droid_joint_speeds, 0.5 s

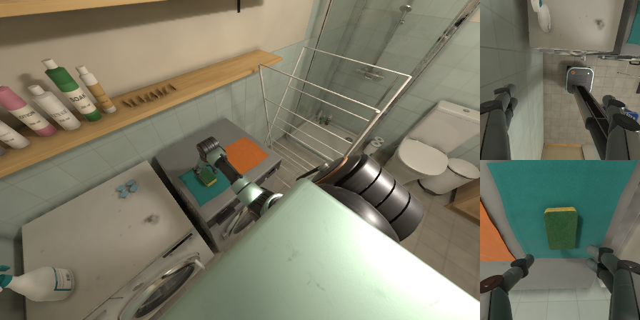R joints 18 3 86 2 -83 -91, 597 -256 108, 36 -1 -93, 0 100 -1, 79, tips 0 -49 146, 12 47 147, -12 47 147. L joints 17 135 134 -45 75 -60, 314 327 506, 0 0 -100, 0 -100 0, 126, tips 0 75 145, 12 -74 147, -12 -74 147. Torso joints 877. Camera 109 -51 783, 46 -43 -78, -68 -74 0

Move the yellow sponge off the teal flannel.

[-0.01, -0.03, -0.37, -0.04, 0.38, 0.01, 0.38, 0.000, 0.000, 0.000, 0.000, 0.000, 0.000, 0.000, 0.000, 0.000, 0.00, 0.00, 0.00, 0.00, 0.00, 0.00, 0.00, 0.000, 0.000, 0.000, 0.000, 0.000, 0.000, 0.000, 0.000, 0.000, 0.000]
